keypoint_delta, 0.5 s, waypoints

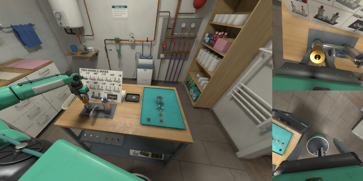R 522 337 113, 0 100 0, 57 0 -82, 110. L -414 523 510, 0 100 0, 100 0 -8, 46. Base. Camera 1479, 0 65 76, 100 0 0

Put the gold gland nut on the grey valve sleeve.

R500500500 L500507500492500501508500500 B500500500
